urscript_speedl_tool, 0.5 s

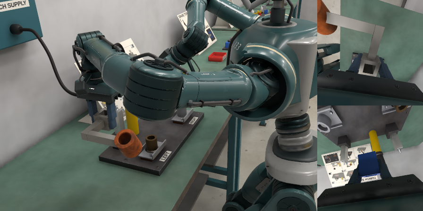R -35 369 997, -63 71 31, -44 0 -90, 42. L -172 378 724, 0 100 0, -90 0 44, 45. Base. Camera 1460, -3 42 91, 100 7 0

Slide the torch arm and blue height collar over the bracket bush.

speedl(in_tool([-0.043, -0.151, 0.043, 0.00, 0.00, 0.00]), a=5) # right
rq_move(181) # right
speedl(in_tool([0.000, 0.000, 0.000, 0.00, 0.00, 0.00]), a=5) # left
rq_move(174) # left
set_base([0.000, 0.000, 0.000])
